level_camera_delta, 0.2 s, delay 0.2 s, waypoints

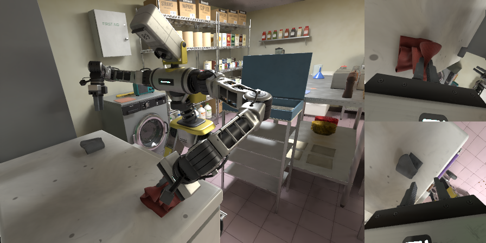R -455 235 925, -6 98 -16, -4 16 99, 44. L -81 358 434, -54 71 44, -55 -70 46, 9. Base. Camera 1266, -2 34 94, 100 6 0

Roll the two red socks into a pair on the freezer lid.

R501501500 L518518488510494512497 B500500500
